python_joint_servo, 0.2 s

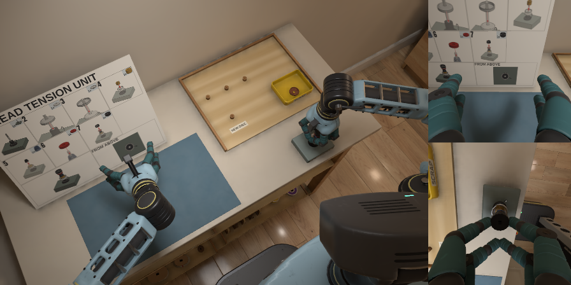R joints 52 73 -56 129 -99 95 45, 370 -264 100, 0 1 -100, -99 -14 0, 22, tips 18 -18 131, 19 20 131, -19 6 127, -19 -6 127. L joints 72 69 -87 132 -159 66 -10, 531 221 151, 82 1 -57, 0 -100 0, 112, tips 19 66 131, 19 -66 131, -19 -66 131, -19 66 131. Torso joints 622. Base. Camera 109 214 1062, 36 -21 -91, -50 -86 0
right.servo_j([0.915, 1.267, -0.976, 2.257, -1.734, 1.653, 0.788])
right.gripper.move(0.022)
right.move_thumb(0.018, -0.018, 0.131)
right.move_index(0.019, 0.020, 0.131)
right.move_middle(-0.019, 0.006, 0.127)
right.move_ring(-0.019, -0.006, 0.127)
left.servo_j([1.253, 1.200, -1.512, 2.312, -2.771, 1.151, -0.181])
left.gripper.move(0.112)
left.move_thumb(0.019, 0.066, 0.131)
left.move_index(0.019, -0.066, 0.131)
left.move_middle(-0.019, -0.066, 0.131)
left.move_ring(-0.019, 0.066, 0.131)
torso.move(0.622)
base.move(0.000, 0.000, 0.000)

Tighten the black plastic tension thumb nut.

right.servo_j([0.913, 1.249, -0.969, 2.243, -1.739, 1.662, 1.013])
right.gripper.move(0.007)
right.move_thumb(0.018, -0.003, 0.125)
right.move_index(0.018, -0.003, 0.121)
right.move_middle(-0.019, -0.004, 0.122)
right.move_ring(-0.019, 0.004, 0.122)
left.servo_j([1.253, 1.202, -1.512, 2.314, -2.772, 1.150, -0.180])
